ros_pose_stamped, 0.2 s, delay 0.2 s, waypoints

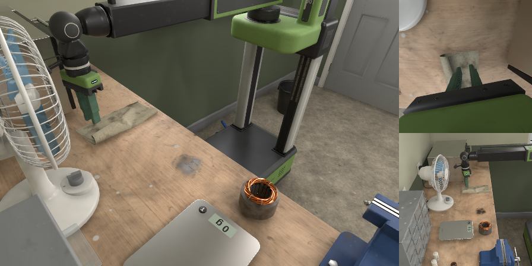R 907 26 48, -1 4 -100, 24 -97 -4, 22. Camera 1135 706 498, -56 -56 -61, -72 69 3
pose: {position: {x: 0.9071, y: 0.0258, z: 0.0478}, orientation: {x: -0.993, y: -0.120, z: 0.005, w: 0.020}}
gripper: {position: 0.0223}

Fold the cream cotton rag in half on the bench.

pose: {position: {x: 0.9394, y: 0.0341, z: 0.0477}, orientation: {x: -0.992, y: -0.126, z: -0.001, w: 0.008}}
